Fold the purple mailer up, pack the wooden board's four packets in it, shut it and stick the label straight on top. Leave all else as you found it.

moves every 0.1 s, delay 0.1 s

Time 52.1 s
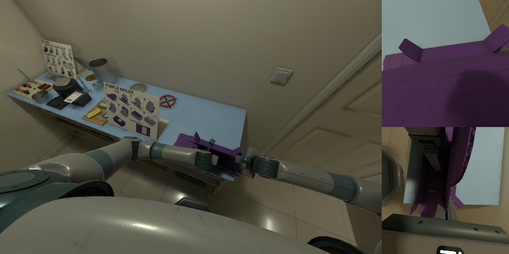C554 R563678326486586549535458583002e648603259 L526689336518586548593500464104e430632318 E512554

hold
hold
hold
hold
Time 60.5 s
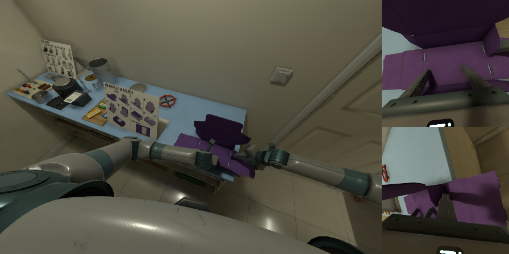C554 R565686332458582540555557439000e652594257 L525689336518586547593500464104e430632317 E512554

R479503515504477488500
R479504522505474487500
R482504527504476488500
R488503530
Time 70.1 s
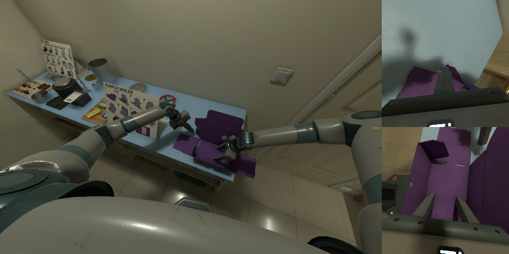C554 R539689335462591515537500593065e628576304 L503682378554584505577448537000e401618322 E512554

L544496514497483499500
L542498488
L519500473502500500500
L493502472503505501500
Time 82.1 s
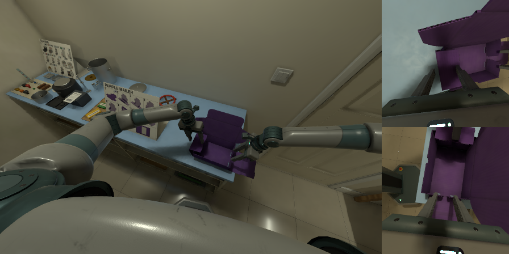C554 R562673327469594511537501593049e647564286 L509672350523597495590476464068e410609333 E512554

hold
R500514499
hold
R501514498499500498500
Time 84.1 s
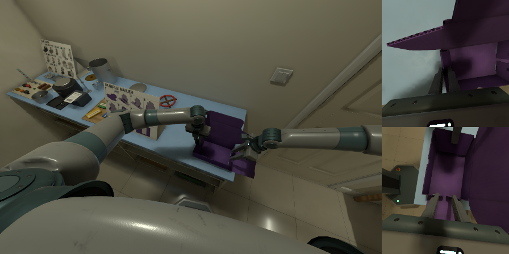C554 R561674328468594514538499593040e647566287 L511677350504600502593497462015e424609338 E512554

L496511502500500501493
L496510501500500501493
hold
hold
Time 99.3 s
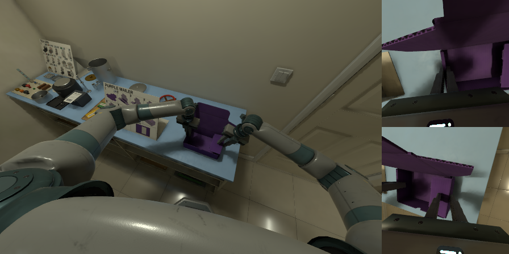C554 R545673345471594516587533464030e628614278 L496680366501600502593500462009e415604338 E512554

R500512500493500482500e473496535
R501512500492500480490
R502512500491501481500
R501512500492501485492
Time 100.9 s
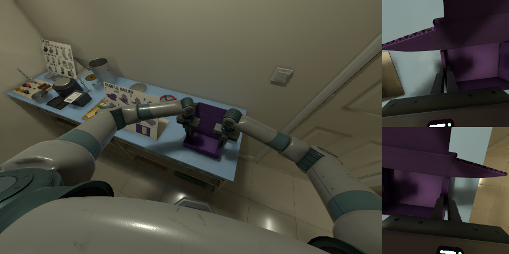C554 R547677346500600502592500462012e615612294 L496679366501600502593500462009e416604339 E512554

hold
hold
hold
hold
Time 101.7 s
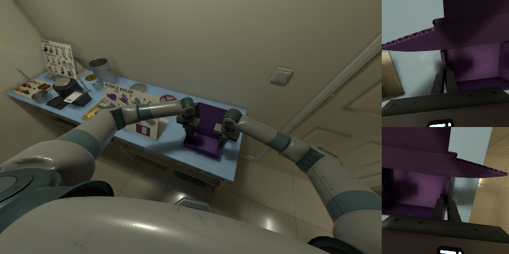C554 R547678345500600502592500462011e615612294 L496679366501600502593500462009e416604339 E512554

hold
hold
hold
hold
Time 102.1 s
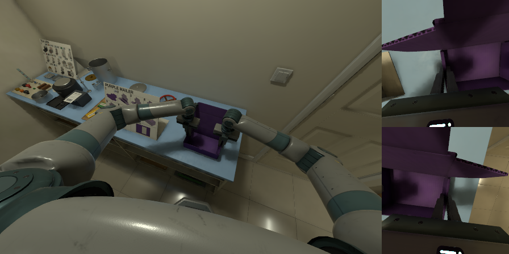C554 R547678345501600502592500462011e615612294 L496679366501600502593500462009e416604339 E512554

hold
hold
hold
hold
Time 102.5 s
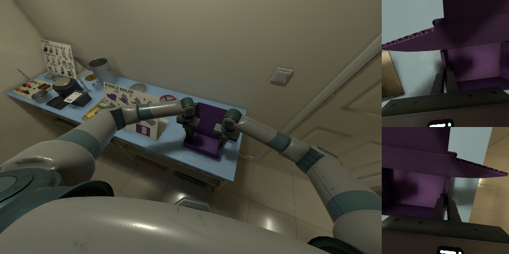C554 R547678345501600502592500462010e614612294 L496679366501600502593500462009e416604339 E512554

hold
hold
hold
R501505500
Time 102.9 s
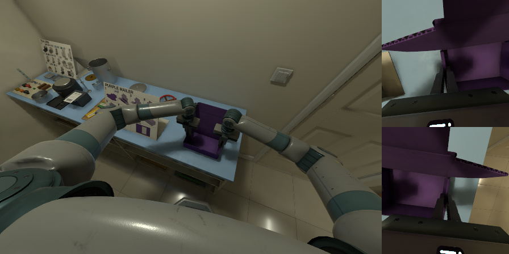C554 R547678345501600502592500462010e614612294 L496679366501600502593500462009e416604339 E512554

R501503500
hold
hold
hold
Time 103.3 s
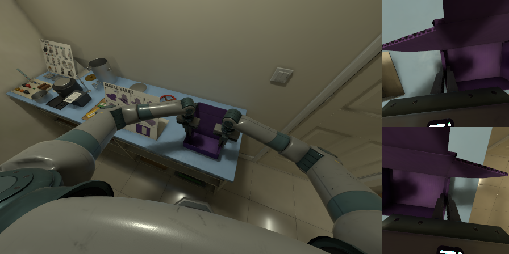C554 R547678345501600502592500462010e614612294 L496679366501600502593500462009e415604338 E512554

L500500498500499500517
L500492498
L501471499e497485507
L503454497501501499500
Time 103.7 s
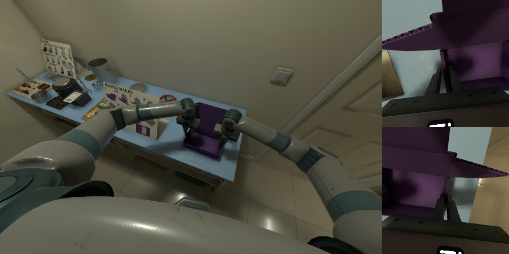C554 R547678345501600502592500462009e614612293 L496680365500600502593500463026e415604338 E512554

L512450491505504496500
R501502499500501500495 L522458482510507493492
L535473475516510488500
L544486469520513484493
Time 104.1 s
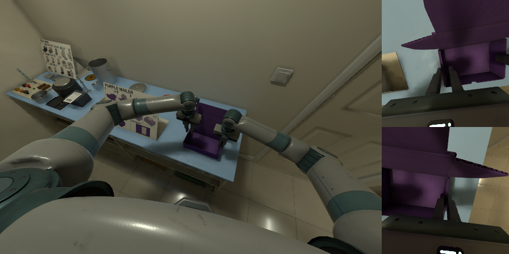C554 R547678345501600502592500462009e614612293 L499666363504600507592499460018e413599340 E512554

L550496466523516482500
L551500464525517480497
L551501463525517480500e499534477
L550501462525517480495e499536474
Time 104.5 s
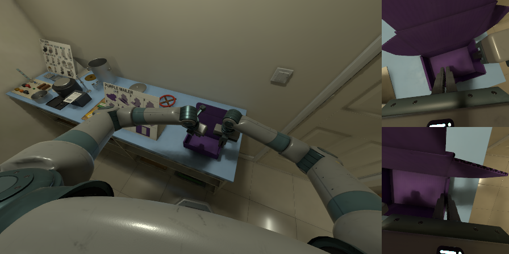C554 R547678345500600502592500461008e614612293 L514663353524593528583495445005e413606336 E512554

L550499463525517480500e501537472
L550500464525516480500e502539469
L550507470523515481500e506538468
L547515477520513484500e509535470
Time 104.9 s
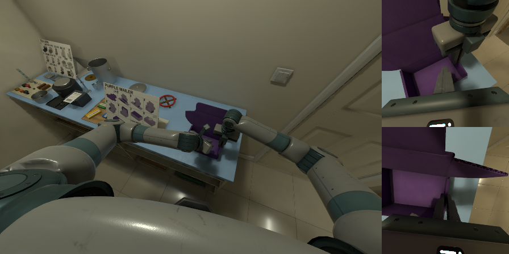C554 R547678345500600502592500461008e614612293 L530663342550574545570496429000e414617327 E512554

L533521486514509490500
L518522492
R500504499 L505520496503502498500
R500506499 L499517497
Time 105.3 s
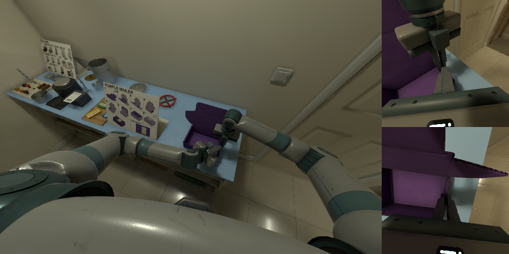C554 R547678345500600502592500461008e614612293 L542668336564558550561500421000e416627319 E512554

R500508499 L497517497
R500510499 L497519497
R500510499500500500500 L497519497
L497518496
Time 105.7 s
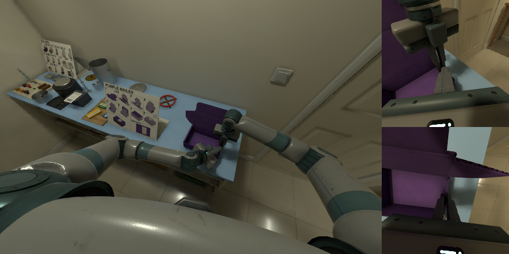C554 R547679345501600502592500461009e615613294 L543670337566554552561501421000e415629317 E512554

L498516496
hold
hold
hold
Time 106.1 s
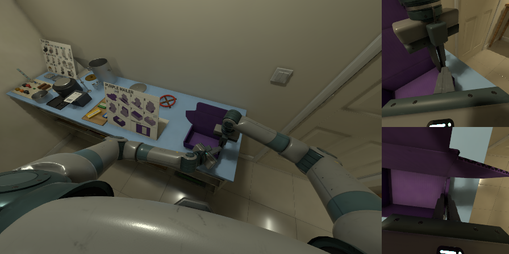C554 R547679345501600502592500462008e615613294 L543670337567553552561501421000e415630316 E512554

hold
R500501499500500500517 L498500496
R501494500 L495484497e502487515
R501473501 L482470499e488478518
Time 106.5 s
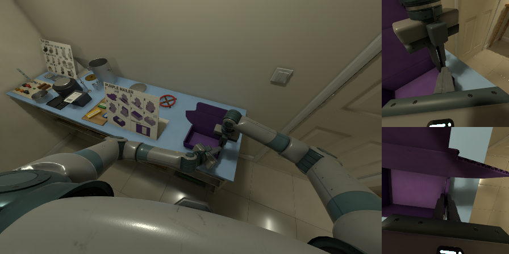C554 R547679345501600502592500462020e614613293 L543670337567554552561501421000e415630316 E512554

R502450499 L466457504e471469518
R511440493 L450458506498499502500e455465513
R522442486 L442462508497497502500e449463510
R536453480 L439468511490492506500e457461513
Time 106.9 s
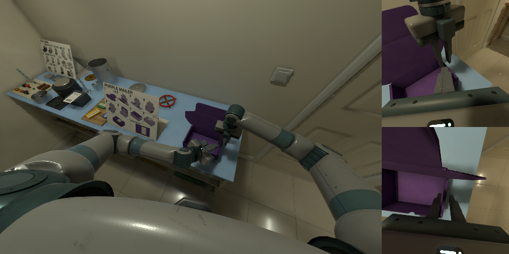C554 R548668344501600502592500462025e616609294 L533660336565557550561500421000e407622320 E512554

R547464474500499500505 L438473512484486510515e469459518
R555472471500497500500 L437475511479482514500e479457523
R560476469500496499506 L435477509477480515515e483455523
R561478468500495499500 L433478509476479516500
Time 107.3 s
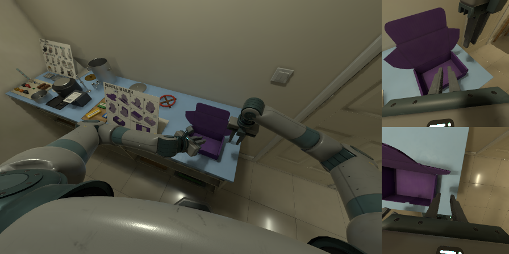C554 R561655337501600503593501462030e630601288 L514650340554569548570495429015e395610325 E512554

R560479468500495499507 L431478509476479516515
R560480468501496499500 L432478509475479516500
R560480469501496499506 L433477508475479517511
R560480469501496499500 L435477508475479517500e483456510
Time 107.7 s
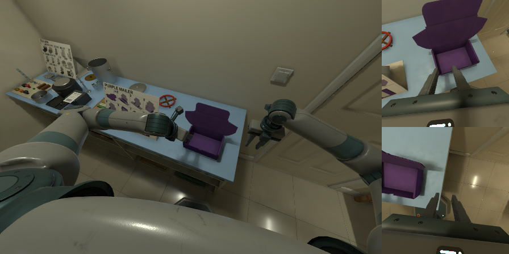C554 R581648328501600504595500468040e646593273 L492643343531588537586492449045e388595330 E512554

R559481469501495500506 L437478508476479516500e483459506
R559481469501495500500 L445480508479481514500
R558481468501495499504 L456484506483485511500
R558481467501496499500 L473489503489491507500
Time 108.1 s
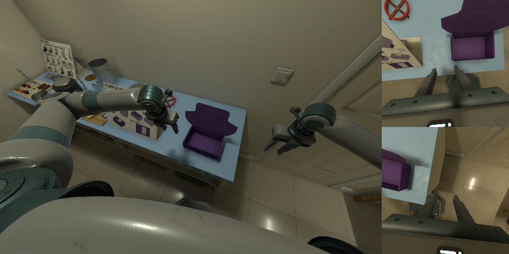C554 R600642318501600505596501473052e658582253 L472637346508598516596497471056e382582332 E512554

R557482468501496499500 L486494501
R550484472
R539487478500497500500
R523491486
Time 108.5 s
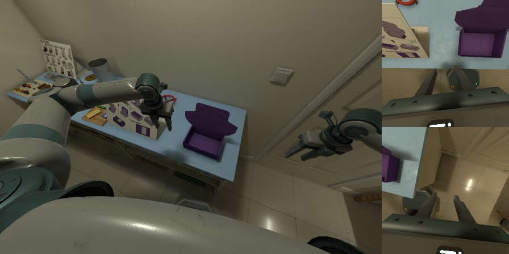C554 R619636308501600507597500477056e665568233 L465634347502600507598500479056e380578332 E512554

R511495493
hold
hold
hold
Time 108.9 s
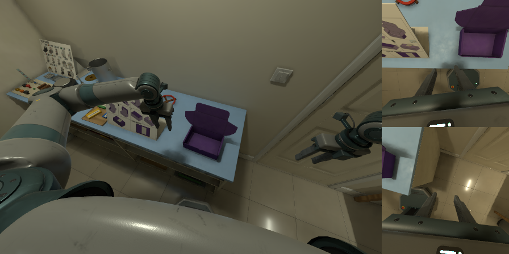C554 R625634305501600507598500479056e666564226 L465634347501600507598500479056e381578333 E512554

hold
hold
hold
L498499498
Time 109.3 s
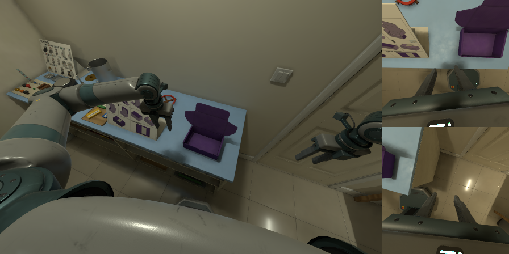C554 R625634305501600507598500479056e666564226 L465634347501600507598500479056e381578332 E512554

R498499499
hold
hold
hold
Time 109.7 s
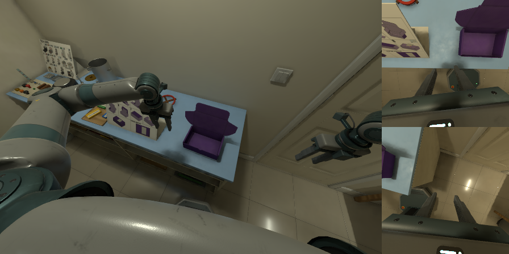C554 R625634305501600507598500479056e666564226 L465634347501600507598500479056e380578332 E512554

L499500499
B499505498
B498514493
B498524487
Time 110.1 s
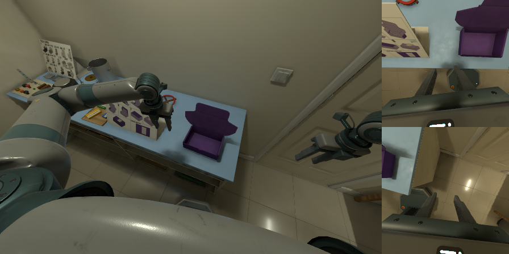C554 R625634305501600507598500479056e665564226 L464634347501600507598500479056e380578332 E512554

R495497499 B497533481
B496542477
B495550472
B495557469
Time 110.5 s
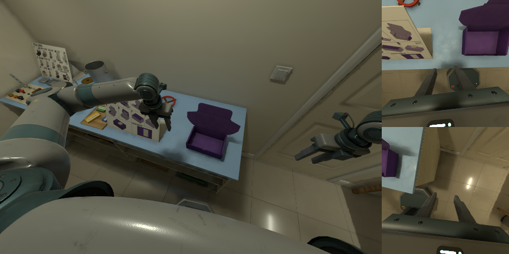C554 R624634305501600507598500479056e665564227 L464634347501600507598500479056e379578332 E512554

B494562465
B494566463
B494569462
B494571461
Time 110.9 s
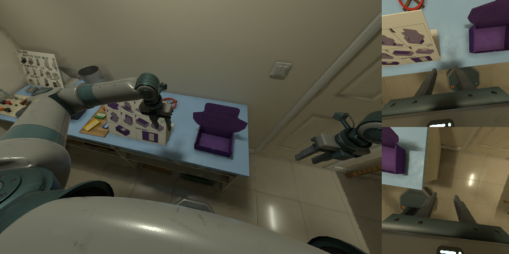C554 R625634305501600507598500479056e666564227 L464634347501600507598500479056e380578332 E512554

B494571461
B494569462
B494565464
B494561466
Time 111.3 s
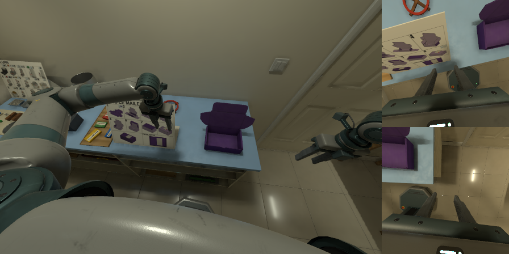C554 R625634305501600507598500479056e666564227 L465634347501600507598500479056e381578332 E512554

B495555469
B496548473
B496540478
B496531483
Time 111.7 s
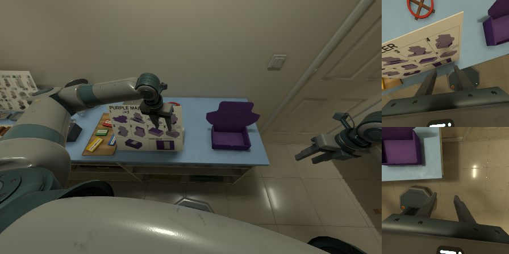C554 R625634305501600507598500479056e665564225 L465634347502600507598500479056e380578334 E512554

B497522488
B499512493
hold
hold
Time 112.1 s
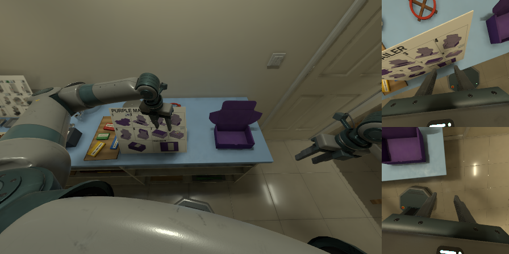C554 R625634305502600507598500479056e667564227 L465634347502600507598500479056e381578332 E512554

hold
hold
hold
hold
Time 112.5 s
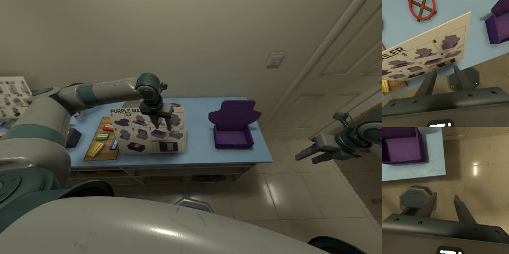C554 R625634305501600507598500479056e665564226 L465634347501600507598500479056e380578332 E512554

hold
hold
R500500499
hold
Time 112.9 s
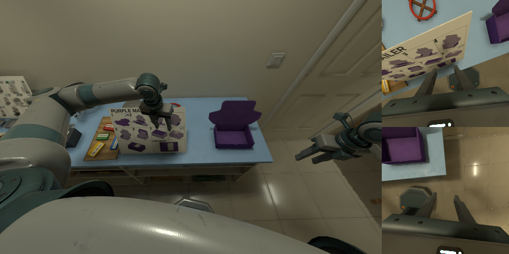C554 R625634305501600507598500479056e666564226 L465634347501600507598500479056e380578332 E512554

L499499499
hold
hold
L476499497499496500500
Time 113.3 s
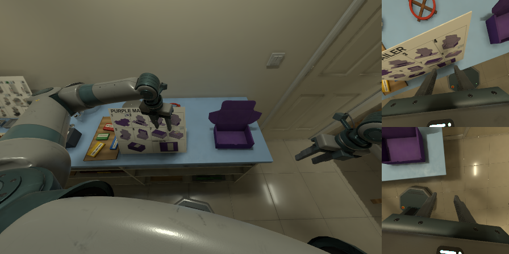C554 R625634305501600507598500479056e666564226 L465634347501600507598500479056e380578332 E512554

L454499495497492500500
L434499493496489500500
L427499492496488500500
L425500493496488500500
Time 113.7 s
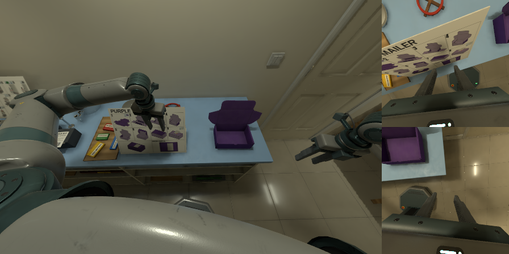C554 R625634305501600507598500479056e666564226 L454634346501600505599500486056e370576325 E512554

L427500493496491500500
L429499495498501500500
L431499495500513499504
L431498497501521498500
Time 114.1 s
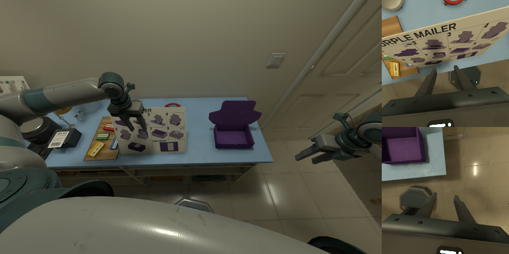C554 R625634305501600507598500479056e666564226 L430634344501600501600499495056e353568307 E512554

L430499499502525498500
L430502505502526498500
L432507511503527498505
L435513519503529498500
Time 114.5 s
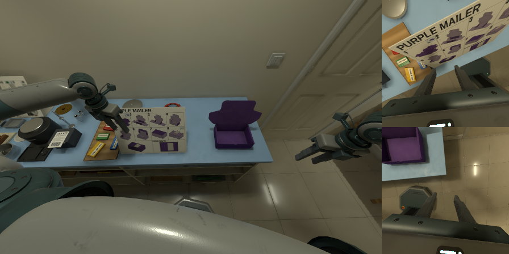C554 R625634305501600507598500479056e666564227 L408634344504600502595497470060e342557287 E512554

L438518525503532498503
L443522531503534498500
L446525535504536498503
L451527538504537497500
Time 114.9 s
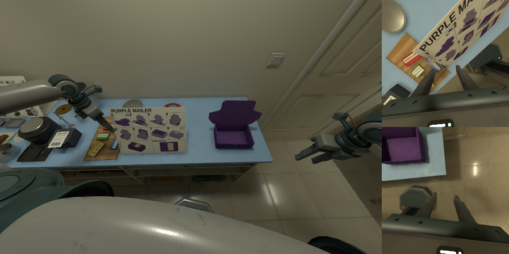C554 R625634305501600507598500479056e666564227 L388640352508600502580495440068e339552280 E512554

L454530540504538497503
L457531541504538497500
L459533543504538498500e515525533
L460534543504538498500
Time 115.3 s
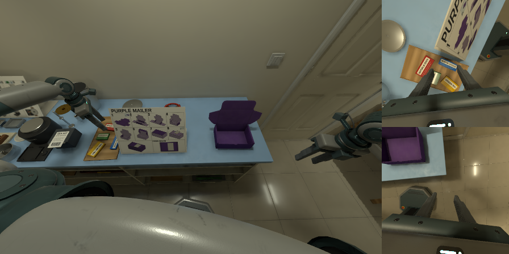C554 R625634305501600507598500479056e666564227 L372649364513599501548495412074e342557285 E512554

L462536543504537498500
L466541541504534498500
L472546537504529498500
L481545528503523499500
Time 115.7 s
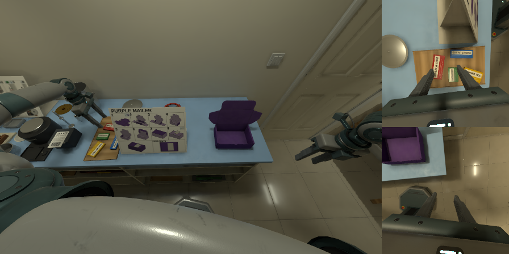C554 R625634305501600507598500479056e666564227 L359661378517599499509497400074e349567298 E512554

L490538519502516500500
L496525510502510501500
L499514504501505501500
hold
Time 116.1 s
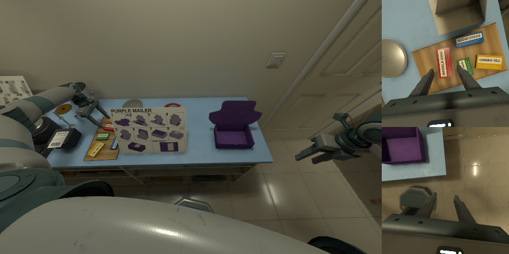C554 R625634305501600507598500479056e666564226 L353674385518598497487499401074e358578309 E512554

hold
L501500500
hold
hold
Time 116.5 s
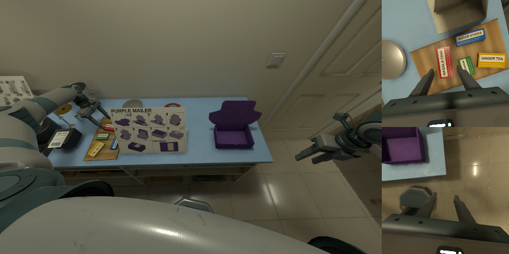C554 R625634305501600507598500479056e666564226 L353676386517598497485500401074e359579310 E512554

hold
hold
hold
hold
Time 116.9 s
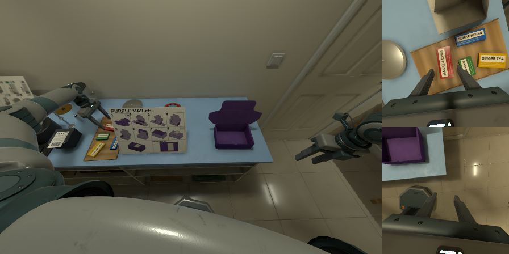C554 R625634305501600507598500479056e666564226 L353676386517598497485500401074e359579310 E512554

L502498499
hold
hold
hold
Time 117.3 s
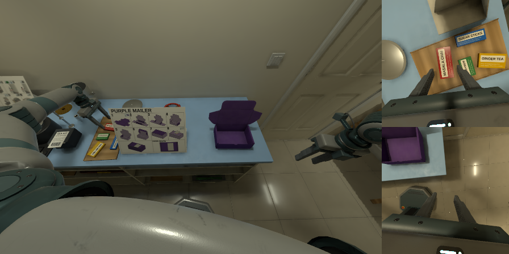C554 R625634305501600507598500479056e666564226 L353676386517598497485500401074e359579310 E512554

hold
L502511499500501500495
L502523498
L503533498
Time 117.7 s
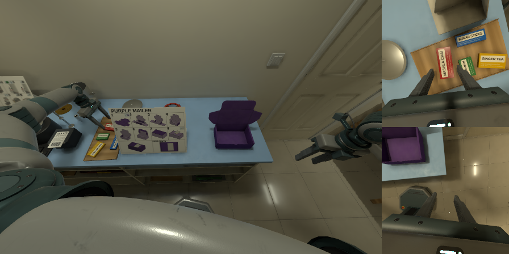C554 R625634305501600507598500479056e666564226 L353676386517598497485500401069e359579311 E512554

L501534498
L501524498
L500513498
hold
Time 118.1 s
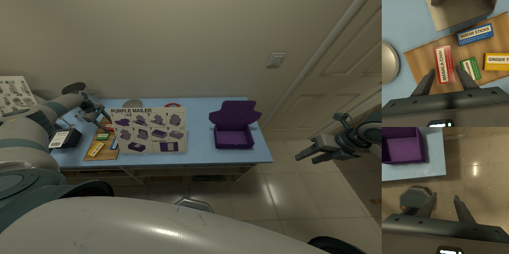C554 R625634305501600507598500479056e666564226 L354687386518598497485499401069e364586313 E512554

L500500498501500501472
hold
hold
L500499499
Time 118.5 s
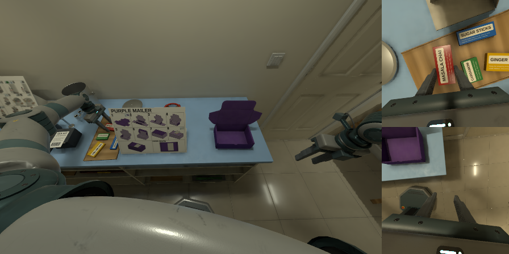C554 R625634305501600507598500479056e666564226 L354688386517599497485500401054e364586313 E512554

hold
L500499499500500500500
hold
hold
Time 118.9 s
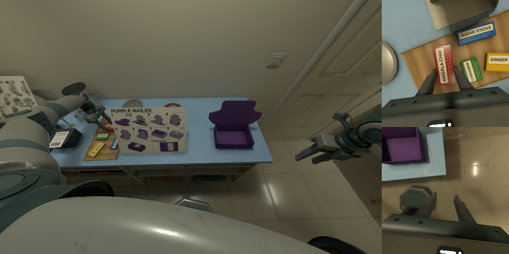C554 R625634305501600507598500479056e666564226 L354688386517599497485500401053e364586313 E512554

hold
L499477493
L498456485500499500500e470468477
L497440475500494500500e458455463
